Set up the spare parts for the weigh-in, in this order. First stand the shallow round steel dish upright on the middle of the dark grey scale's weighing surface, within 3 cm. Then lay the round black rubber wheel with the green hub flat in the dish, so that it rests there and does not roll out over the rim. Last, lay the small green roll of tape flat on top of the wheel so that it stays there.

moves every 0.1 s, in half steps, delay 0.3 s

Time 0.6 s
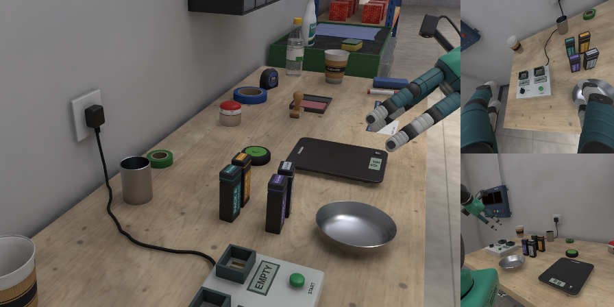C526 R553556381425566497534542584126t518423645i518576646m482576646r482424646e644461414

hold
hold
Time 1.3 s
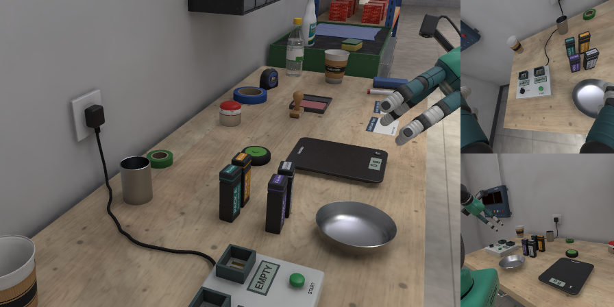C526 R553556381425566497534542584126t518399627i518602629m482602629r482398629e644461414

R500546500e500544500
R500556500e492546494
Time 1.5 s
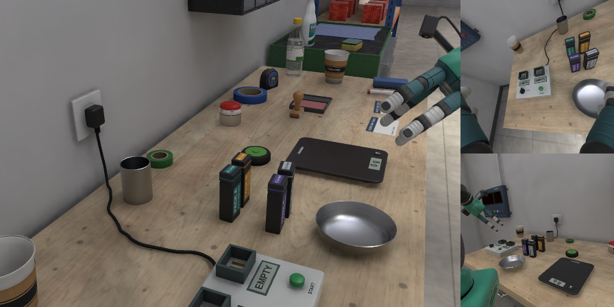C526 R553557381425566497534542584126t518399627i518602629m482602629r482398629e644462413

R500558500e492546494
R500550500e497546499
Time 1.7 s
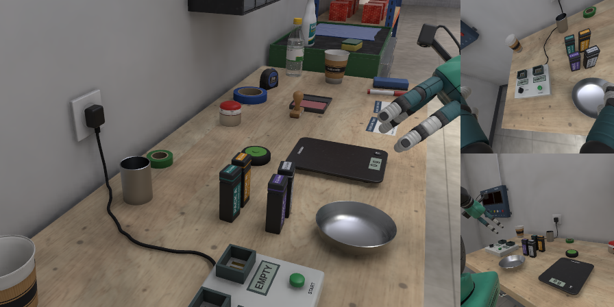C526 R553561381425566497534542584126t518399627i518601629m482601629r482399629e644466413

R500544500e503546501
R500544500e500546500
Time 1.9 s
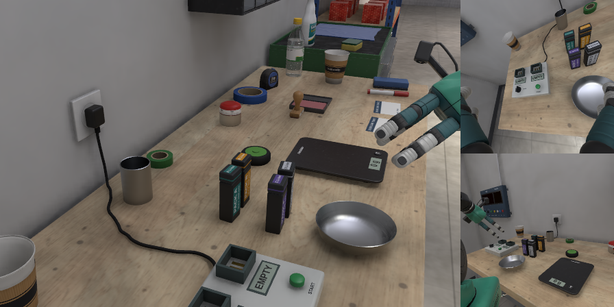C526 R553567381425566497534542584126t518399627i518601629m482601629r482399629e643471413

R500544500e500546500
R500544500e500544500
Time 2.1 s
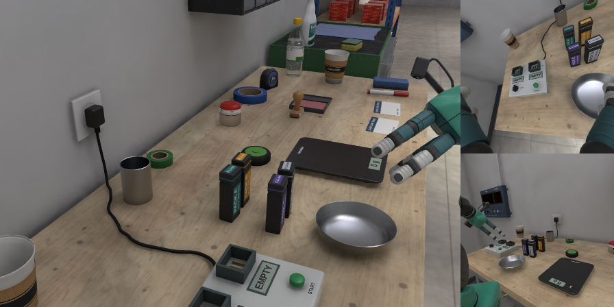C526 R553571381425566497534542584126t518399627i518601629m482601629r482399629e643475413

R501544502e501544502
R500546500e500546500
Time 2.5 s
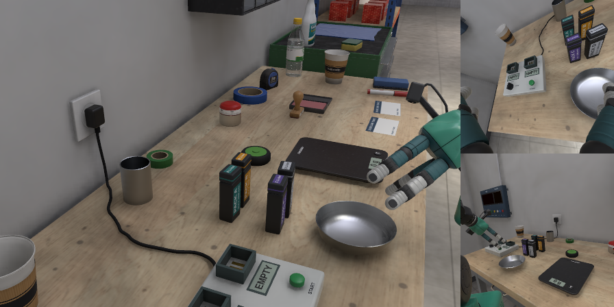C526 R553580381425566497534542584126t518399627i518601629m482601629r482399629e643484413

hold
R500502500
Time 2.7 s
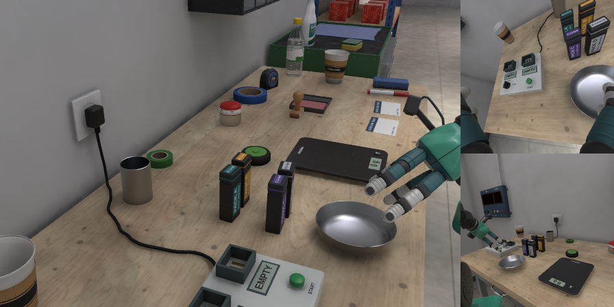C526 R553584381425566497534542584126t518399627i518601629m482601629r482399629e643489413

hold
hold
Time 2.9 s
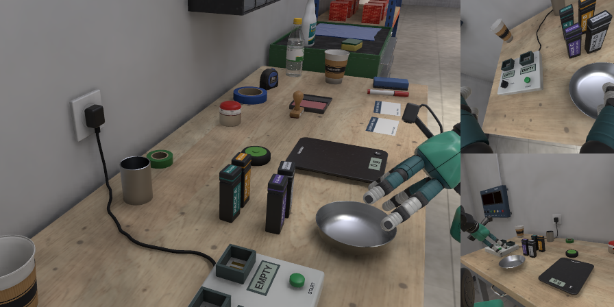C526 R553586381425566497534542584126t518399627i518601629m482601629r482399629e644491414

hold
R503500516479522494500t500504503i500496503m500496503r500504503
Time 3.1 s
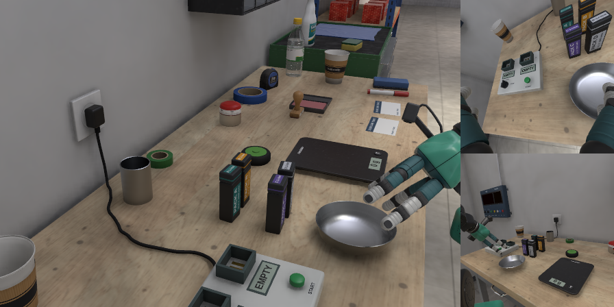C526 R553585381425566497534542584126t518399627i518601629m482601629r482399629e644491414

R507498532460542488500t500512510i500487508m500487508r500513508
R508496537448556484500t500512510i500487508m500487508r500513508
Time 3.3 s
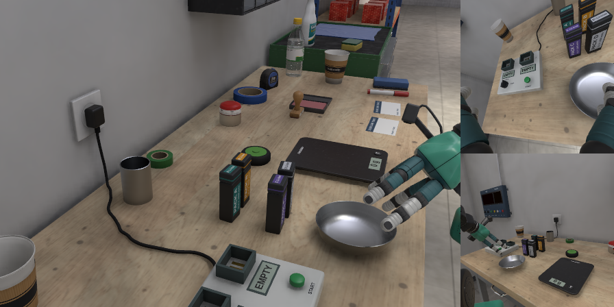C526 R553586381425566497534542584126t518399627i518601629m482601629r482399629e644491414

R508496535445558483500t500504503i500493505m500493505r500507505
R506500530448560484500t500503503i500498501m500498501r500502501
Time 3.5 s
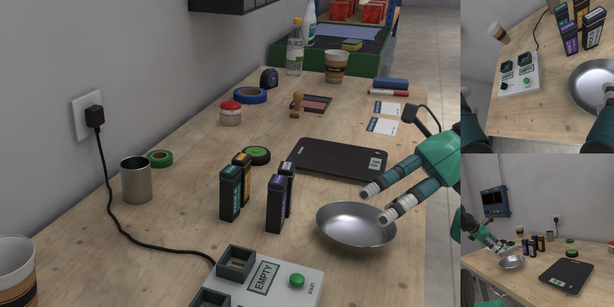C526 R554586383427569499546550573126t518403630i518598632m482598632r482402632e646491415

R506500530448560484500t500505503i500490505m500490505r500510505
R505498528451562485500t500514508i500477510m500477510r500523510
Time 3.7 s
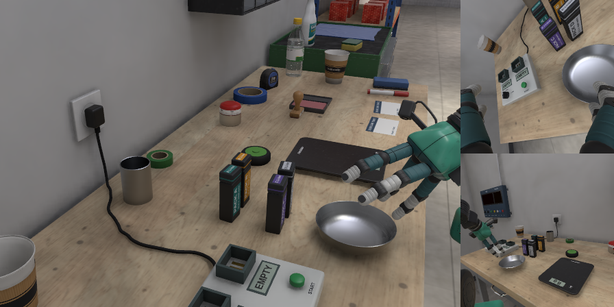C526 R555585387431573500562559551126t518410636i518590637m482590637r482410637e648491416

R505498528451562485500t500503501i500494503m500494503r500506503
R505500528452564484500t500497498i500506497m500506497r500494497
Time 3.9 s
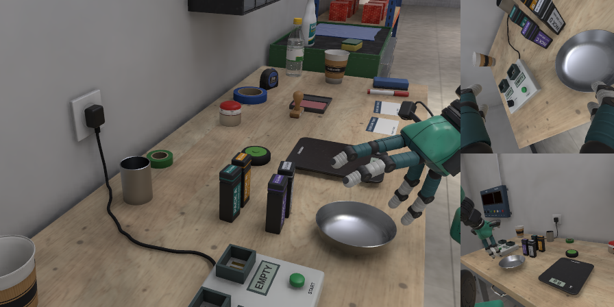C526 R555585390435576500574562526126t518411637i518588637m482588637r482412637e649491417

R505502526452566484500
R505502526454566484500
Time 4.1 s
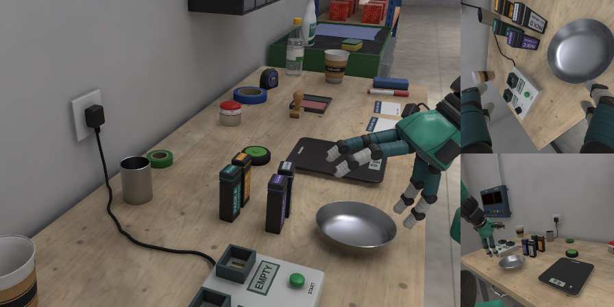C526 R556585393439579500579561500126t518419641i518575644m482575644r482425644e651491417

R505504526457566485500t500499500
R505504528459566484500
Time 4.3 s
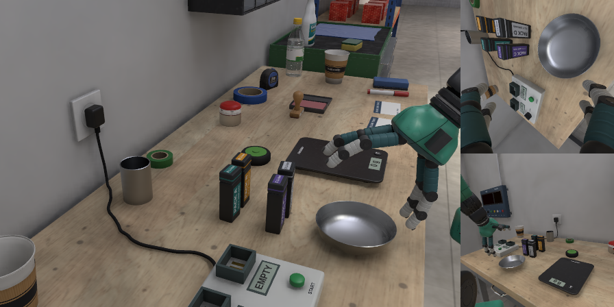C526 R557585396443582500579554472126t518413638i518585639m482585639r482415639e651491417

R505506528461568484500
R503508528461570484500
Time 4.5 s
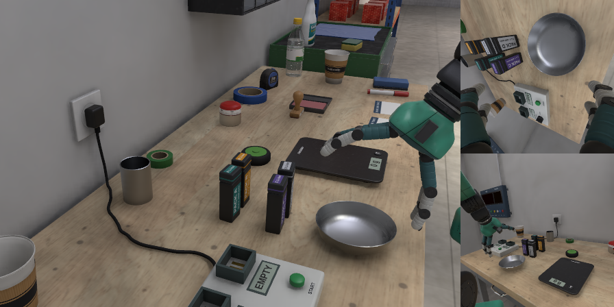C526 R557586398448585499573544447126t518412637i518587638m482587638r482413638e651491416

R506512530463572483500
R507516532465572484500
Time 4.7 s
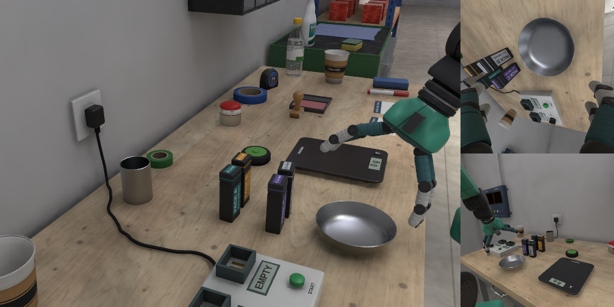C526 R558586401452588499560532426126t518412638i518587638m482587638r482413638e650491416

R506522530468566486500
R503534528478548491500
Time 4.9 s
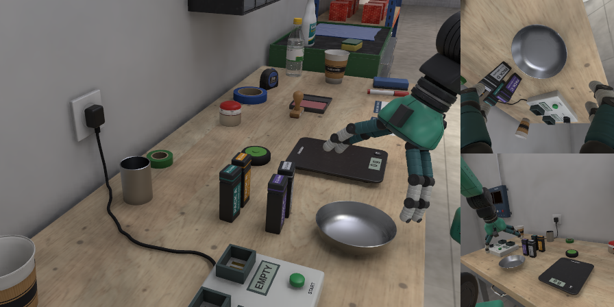C526 R558587404457590498541518410126t518412638i518587638m482587638r482413638e649491415

R501542523490530495500
R501538515497512499500
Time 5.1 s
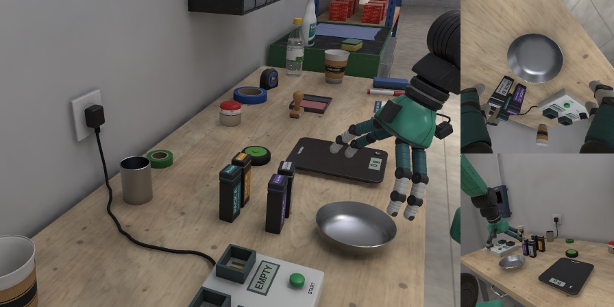C526 R559589407461592497519505402126t518412638i518587638m482587638r482413638e647491415

R502530506
R501516502500500500500
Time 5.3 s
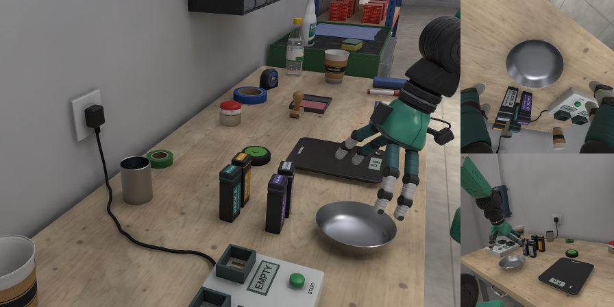C526 R559593409463593497507500400126t518412638i518587638m482587638r482413638e644491415

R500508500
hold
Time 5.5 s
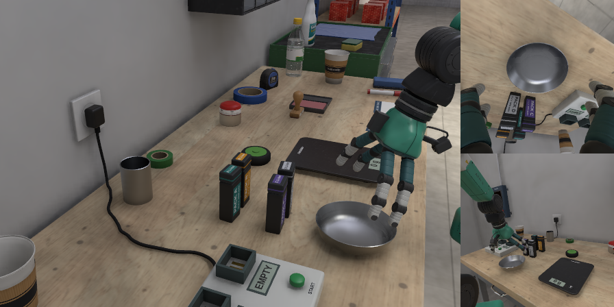C526 R559597410463593498506500400126t518412638i518587638m482587638r482413638e642491415

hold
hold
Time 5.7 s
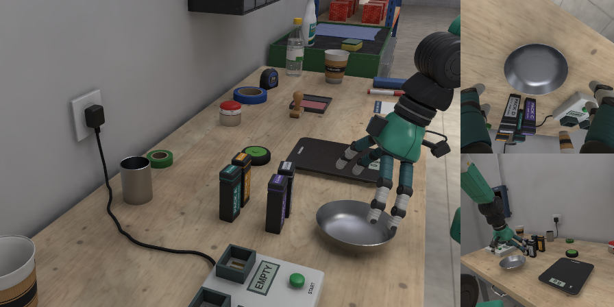C526 R560598410463593498506500400126t518412638i518587638m482587638r482413638e641491415

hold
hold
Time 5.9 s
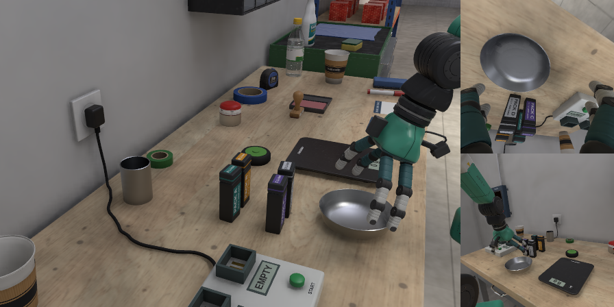C526 R559598410463593498506500400126t518412638i518587638m482587638r482413638e641491415

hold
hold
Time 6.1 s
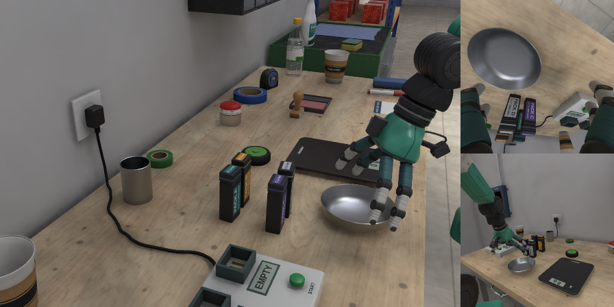C526 R559598410463593498506500400126t518412638i518587638m482587638r482413638e641491415

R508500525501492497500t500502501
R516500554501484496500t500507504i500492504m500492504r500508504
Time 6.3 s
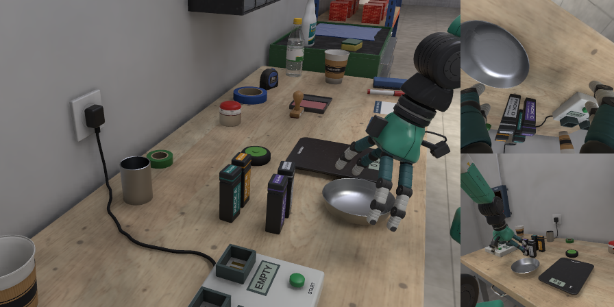C526 R559598410463593498506500400126t518412638i518587638m482587638r482413638e641491415

R523500573501476496500t500503502i500497502m500497502r500503502
R523500574501470497500t500507504i500490505m500490505r500510505
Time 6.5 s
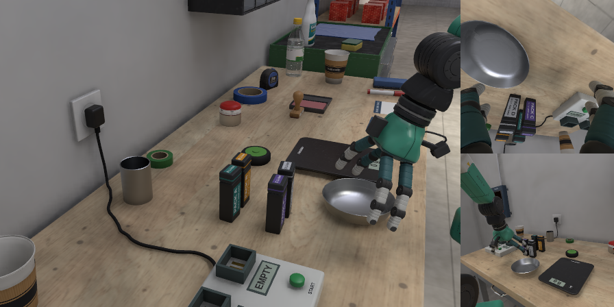C526 R560598411464593497507500400126t518412638i518587638m482587638r482413638e641491415

R521500569502472499500t500501501i500499501m500499501r500501501
R516500560500478500500t500509504i500487505m500487505r500513505
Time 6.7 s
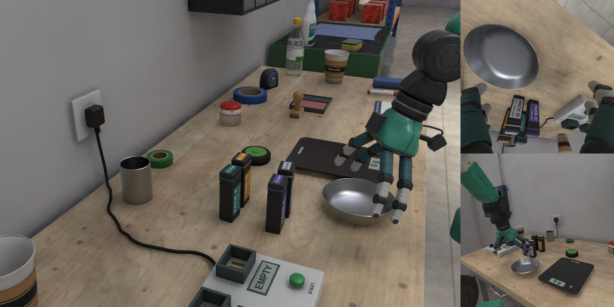C526 R562598418465594495515500401126t518417641i518583640m482583640r482417640e642491415

R514502546500486500500t500497498i500504498m500504498r500496498
R508502531502492499500t500496498i500505498m500505498r500495498
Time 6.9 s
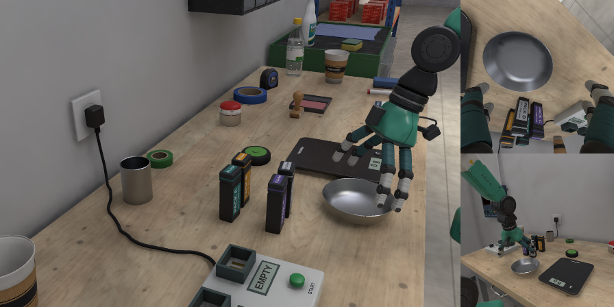C526 R564598425466594491525500403126t518419642i518580642m482580642r482420642e642491416

R505502515
R502500506
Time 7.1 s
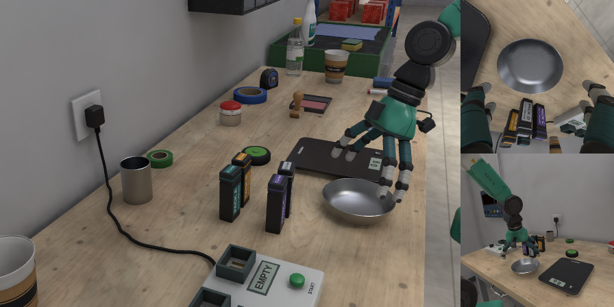C526 R566598430467594489530499405126t518422643i518576644m482576644r482424644e642491417

hold
R501500502500500500500
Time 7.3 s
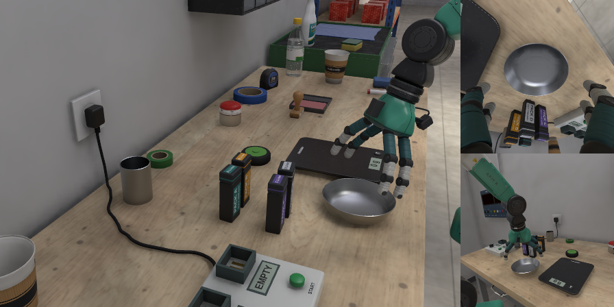C526 R566598432467594489531500405126t518416641i518583641m482583641r482417641e641491417

hold
hold
hold
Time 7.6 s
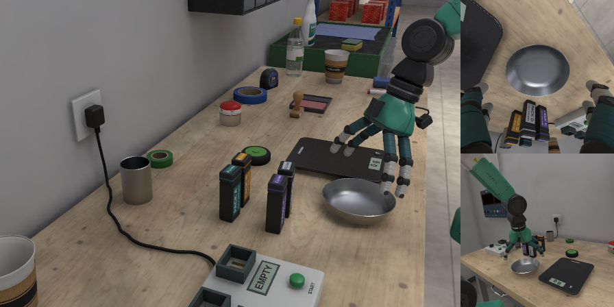C526 R566598432467594489531500405126t518415640i518584640m482584640r482416640e641491417

R499520498
R499540498
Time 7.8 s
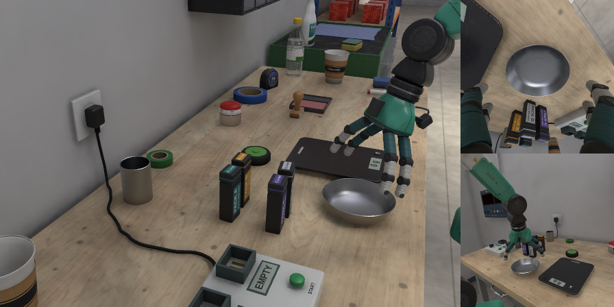C526 R566598432467594489531500405126t518415640i518584640m482584640r482416640e641491417

R499554498
R497554499
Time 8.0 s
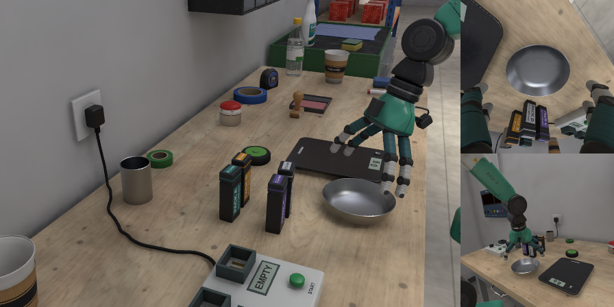C526 R566598432467594489531500405126t518415640i518584640m482584640r482416640e641491417

R499550498
R499544498
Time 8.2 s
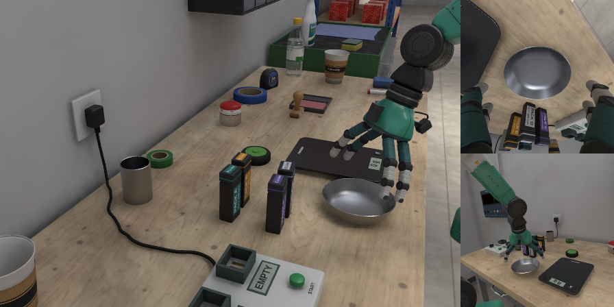C526 R566603432467594489531500405126t518415640i518584640m482584640r482416640e636492419

R500530500
R499518498
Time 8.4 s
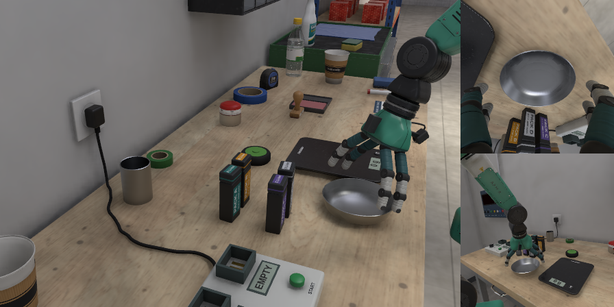C526 R566608432467594489531500405126t518415640i518584640m482584640r482416640e632492421

R497508499
hold
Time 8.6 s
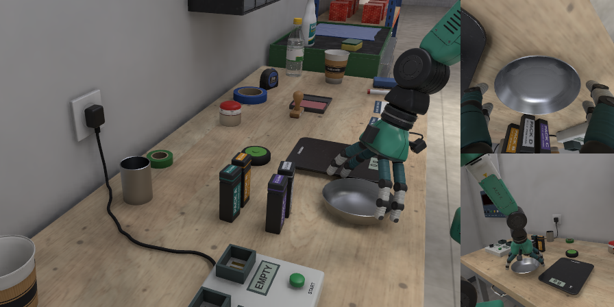C526 R566612431467594489531500405126t518415640i518584640m482584640r482416640e628493422

R500500500
hold
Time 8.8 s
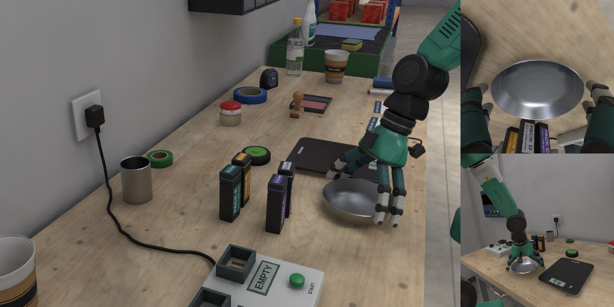C526 R566614431467594489531500405126t518415640i518584640m482584640r482416640e627493422

hold
hold
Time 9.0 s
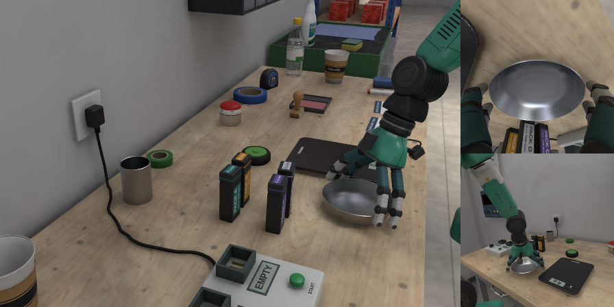C526 R566614431467594489531500405126t518415640i518584640m482584640r482416640e627493422

Rt500508505i500495504m500495504r500505504
Rt500514506i500489506m500489506r500511506
Rt500513505i500488506m500488506r500512506
Rt500509503i500487504m500487504r500513504
Rt500503501i500501500m500489502r500511502
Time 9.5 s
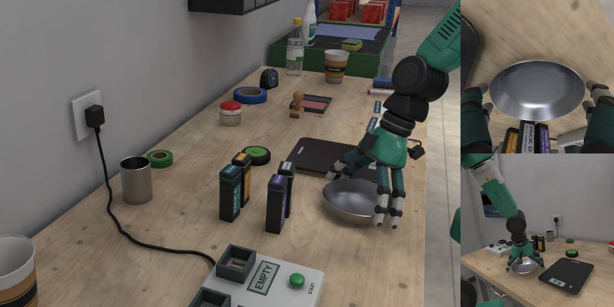C526 R566614431467594489531500405126t518419643i518583642m482583642r482417642e627493422

Rt500494498i500497502m500492503r500504502
Rt500501500i500487504m500483505r500513505
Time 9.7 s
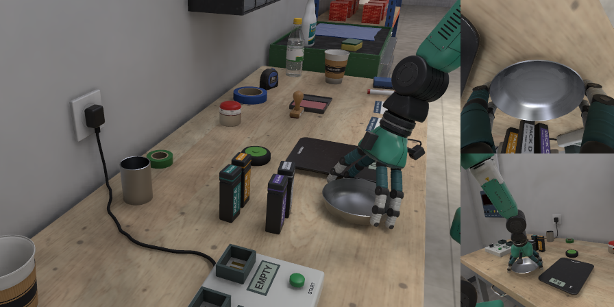C526 R566614431467594489531500405126t518428646i518575645m482575646r482425645e627493422

Rt500509503i500473507m500473507r500523507
Rt500514504m500473506r500527507
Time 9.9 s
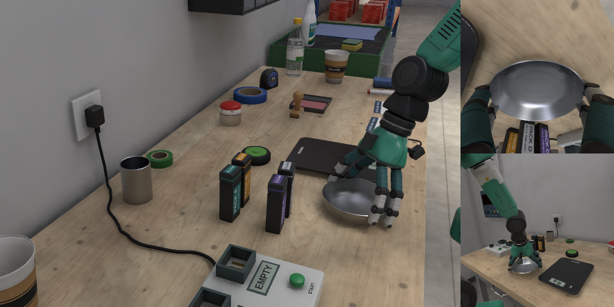C526 R566614431467594489531500405126t518427646i518576645m482573645r482426645e627493422

Ri500481505m500475505r500529507
R501500502
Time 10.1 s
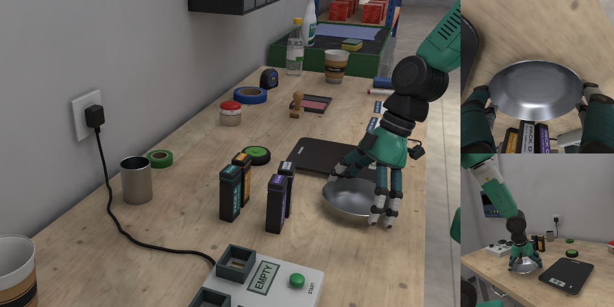C526 R566614431467594489531500405126t518427645i518570647m482571647r482425646e627493422

R501484502m500475505
R501464504
R501448516500510500500
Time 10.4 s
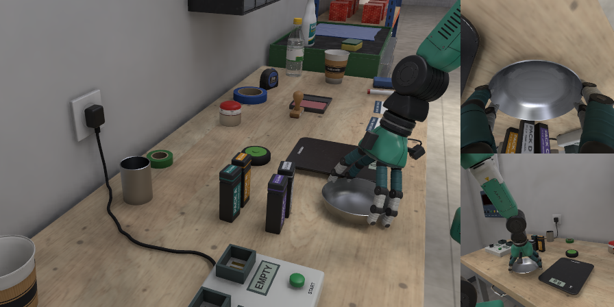C526 R566614431467594489531500405126t519428646i518569647m482570647r482426646e627493422

R501446529500520500500
R500456542500528500500
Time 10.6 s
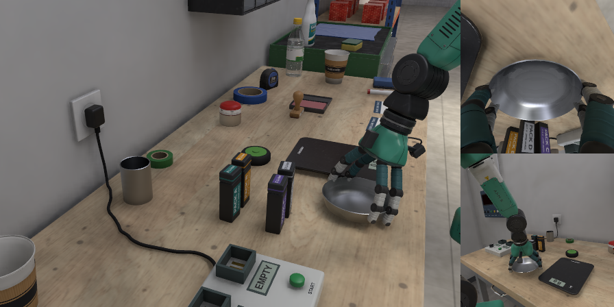C526 R566611432467594489531500405126t519428646i518570647m482570647r482426646e630493421

R498468543502528499500
R498484532501520497500
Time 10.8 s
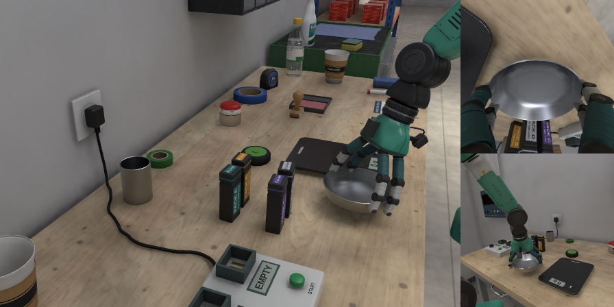C526 R566605434466594491525500403126t519428646i518570647m482570647r482426646e635492419

hold
R501500502500502500500
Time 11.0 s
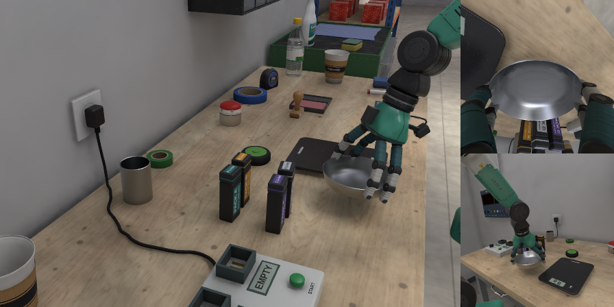C526 R566602439466594494516500401126t519428646i518570647m482570647r482426646e638491419

hold
hold
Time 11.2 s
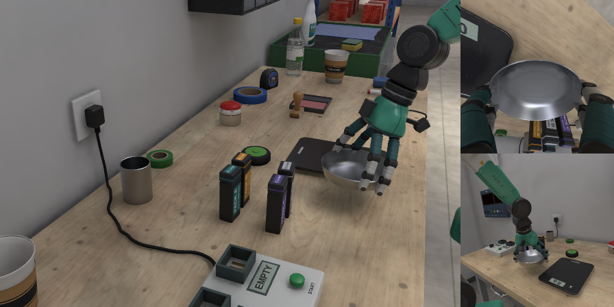C526 R566601441466594496512500401126t519428646i518570647m482570647r482426646e638491419

Rt500512504i500483505
R498496513500508500500
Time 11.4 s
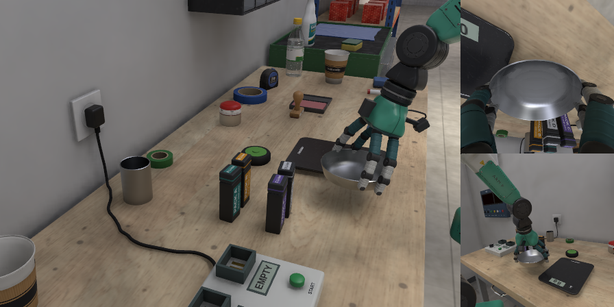C526 R566601440466594496512500401126t519428646i518570647m482570647r482426646e638491419

R498490537500524500500
R496488556500536500500
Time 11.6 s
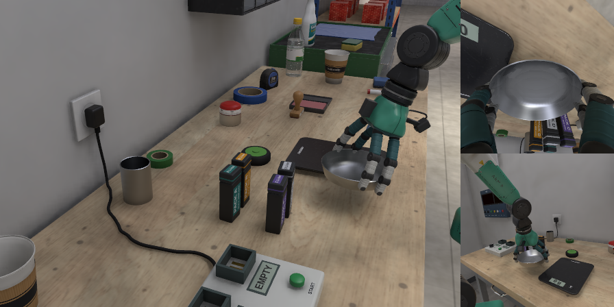C526 R566601440466594496512500401126t519428646i518570647m482570647r482426646e638491419

R496488563500540500500
R494490563500540500500
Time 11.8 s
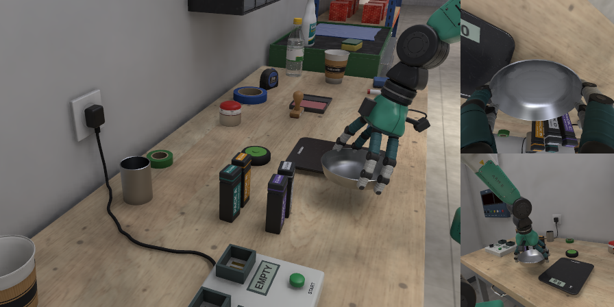C526 R566600443466594498505500400126t519428646i518570647m482571647r482426646e638491419

R497494565500540500500
R495496565502540499500
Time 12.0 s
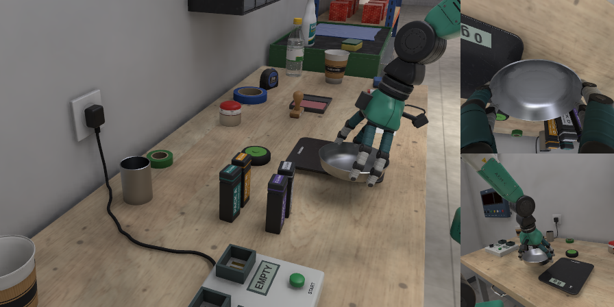C526 R565599450466594503492500400126t519428646i518570647m482571647r482426646e637492420

R495496567502540499500
R494498570502540499500
